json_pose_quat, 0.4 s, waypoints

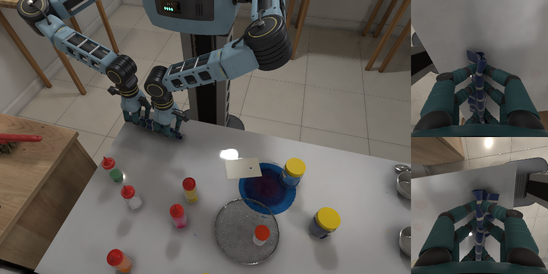R 370 -109 38, 0 1 -100, -99 12 0, 0, tips 19 -8 130, 19 8 129, -19 9 129, -19 -8 129. L 389 14 39, -1 -1 -100, 98 -22 0, 0, tips 19 8 129, 19 -8 130, -19 -8 130, -19 9 130. Base. Camera 867 312 735, -56 -20 -80, -29 96 -4
{"right": {"position": [0.370, -0.109, 0.038], "rotation": [0.002, -0.662, 0.749, 0.002], "gripper": 0.000, "thumb": [0.019, -0.008, 0.130], "index": [0.019, 0.008, 0.129], "middle": [-0.019, 0.009, 0.129], "ring": [-0.019, -0.008, 0.129]}, "left": {"position": [0.389, 0.014, 0.039], "rotation": [0.002, 0.782, 0.624, -0.007], "gripper": 0.000, "thumb": [0.019, 0.008, 0.129], "index": [0.019, -0.008, 0.130], "middle": [-0.019, -0.008, 0.130], "ring": [-0.019, 0.009, 0.130]}, "base": [0.000, 0.000, 0.000]}

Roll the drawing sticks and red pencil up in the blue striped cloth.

{"right": {"position": [0.371, -0.110, 0.040], "thumb": [0.019, -0.003, 0.128], "index": [0.019, 0.002, 0.127], "middle": [-0.019, 0.002, 0.127], "ring": [-0.019, -0.002, 0.127]}, "left": {"position": [0.391, 0.013, 0.041], "rotation": [0.003, 0.782, 0.623, -0.006], "thumb": [0.019, 0.004, 0.128], "index": [0.019, -0.001, 0.127], "middle": [-0.019, -0.001, 0.126], "ring": [-0.019, 0.001, 0.127]}}
